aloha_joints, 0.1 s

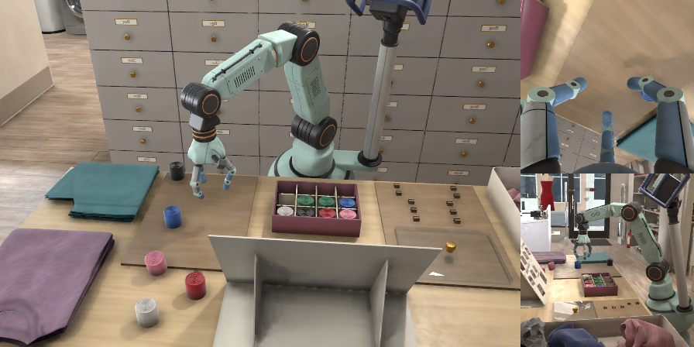R joints 38 10 86 8 75 43, 395 -272 121, -3 2 -100, 12 -99 -2, 67, tips 0 -42 147, 36 20 146, -36 21 146. Torso joints 81. Base. Camera 1454 -8 822, -85 -10 -52, -11 99 -1
[0.661, 0.177, 1.509, 0.146, 1.311, 0.758, 0.47, 0.000, -0.042, 0.147, 0.036, 0.020, 0.146, -0.036, 0.021, 0.146, 0.081, 0.000, 0.000, 0.000]

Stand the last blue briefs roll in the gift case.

[0.718, 0.268, 1.389, 0.155, 1.321, 0.730, 0.48, 0.000, -0.042, 0.147, 0.037, 0.021, 0.146, -0.037, 0.022, 0.146, 0.081, 0.000, 0.000, 0.000]
